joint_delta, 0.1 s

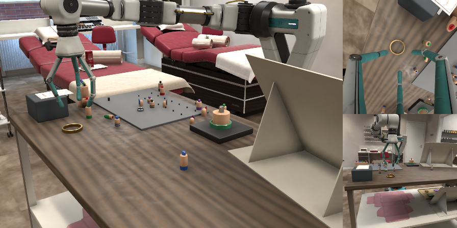R joints 102 27 -89 34 -90 97 11, 752 -270 954, -1 1 -100, -100 7 1, 81, tips 0 -47 199, 40 23 199, -41 23 199. Torso joints 279. Base. Camera 1196 757 1285, -59 -74 -33, -78 63 -2

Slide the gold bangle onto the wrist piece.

R481474496425493474450499t500500500i500500500m501500500
